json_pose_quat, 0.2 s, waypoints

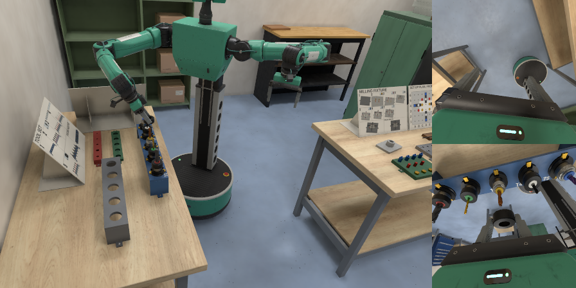R 622 -32 265, -33 39 -86, -77 -63 1, 49. L 437 549 423, 0 0 -100, 0 -100 0, 110. Base. Camera 1658 649 960, -79 -25 -56, -36 93 9
{"right": {"position": [0.622, -0.032, 0.265], "rotation": [0.109, -0.871, 0.414, 0.241], "gripper": 0.049}, "left": {"position": [0.437, 0.549, 0.423], "rotation": [0.001, 1.000, 0.000, -0.001], "gripper": 0.110}, "base": [0.000, 0.000, 0.000]}

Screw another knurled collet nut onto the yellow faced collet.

{"right": {"position": [0.623, -0.027, 0.244], "rotation": [0.108, -0.878, 0.401, 0.239], "gripper": 0.039}, "left": {"position": [0.437, 0.548, 0.424], "rotation": [0.000, 1.000, 0.000, 0.000]}}
